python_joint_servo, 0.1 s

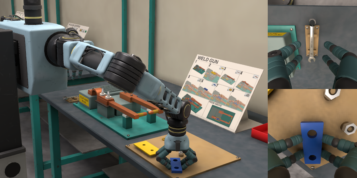R joints 89 94 -123 106 -101 57 -124, 327 -471 -11, 0 0 -100, 75 -66 0, 31, tips 19 -23 109, 19 23 109, -19 23 109, -19 -23 109. L joints 108 78 -118 100 -90 78 105, 448 425 130, 3 3 -100, 11 99 3, 49, tips 19 33 131, 19 -32 131, -19 -32 131, -19 33 131. Torso joints 766. Base. Camera -523 -1290 611, 60 75 -27, 78 -63 1
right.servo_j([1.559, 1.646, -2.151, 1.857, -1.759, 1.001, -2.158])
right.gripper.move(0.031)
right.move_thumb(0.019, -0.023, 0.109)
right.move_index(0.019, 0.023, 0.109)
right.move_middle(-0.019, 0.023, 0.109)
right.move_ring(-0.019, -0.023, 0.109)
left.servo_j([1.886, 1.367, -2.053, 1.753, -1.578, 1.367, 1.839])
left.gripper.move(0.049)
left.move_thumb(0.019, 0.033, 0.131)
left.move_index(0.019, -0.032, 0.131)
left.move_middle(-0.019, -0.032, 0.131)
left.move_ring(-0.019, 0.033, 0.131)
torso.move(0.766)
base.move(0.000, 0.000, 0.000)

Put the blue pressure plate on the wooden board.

right.servo_j([1.557, 1.641, -2.155, 1.851, -1.756, 0.994, -2.160])
right.gripper.move(0.034)
right.move_thumb(0.019, -0.026, 0.110)
right.move_index(0.019, 0.026, 0.110)
right.move_middle(-0.019, 0.026, 0.110)
right.move_ring(-0.019, -0.025, 0.110)
left.servo_j([1.887, 1.366, -2.052, 1.752, -1.578, 1.368, 1.839])
left.move_index(0.019, -0.033, 0.131)
left.move_middle(-0.019, -0.033, 0.131)
